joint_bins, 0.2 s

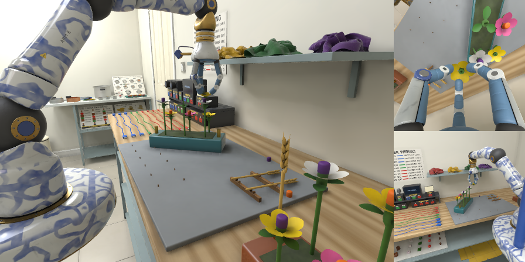R joints -37 33 -34 66 16 89 -17, 550 142 245, -5 -4 -100, 92 39 -6, 31, tips 0 -21 147, 22 12 148, -22 11 147. Torso joints 538. Base. Camera 222 -549 323, 38 88 -28, 92 -40 -3

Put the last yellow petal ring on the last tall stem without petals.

115 125 134 120 123 138 132 29 128 128 128 128 128 128 128 128 128 128 128 128 128
